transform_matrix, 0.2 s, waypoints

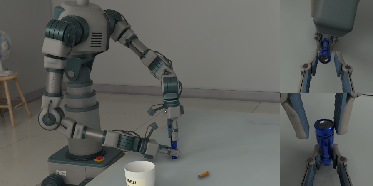R 478 -86 29, 78 53 -33, 56 -83 0, 20. L 474 -85 100, 0 1 -100, -65 76 0, 33. Camera 1057 -1819 725, -37 90 -23, 93 37 -6
right matrix: 0.271 0.558 0.784 0.478 0.181 -0.830 0.528 -0.086 0.945 -0.001 -0.326 0.029; gripper: 0.020
left matrix: -0.759 -0.651 0.005 0.474 -0.651 0.759 0.007 -0.085 -0.008 0.002 -1.000 0.100; gripper: 0.033

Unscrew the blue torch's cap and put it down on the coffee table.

right matrix: 0.273 0.559 0.783 0.478 0.183 -0.829 0.528 -0.085 0.944 0.000 -0.329 0.028; gripper: 0.000
left matrix: -0.965 -0.262 0.002 0.474 -0.262 0.965 0.006 -0.086 -0.004 0.005 -1.000 0.100
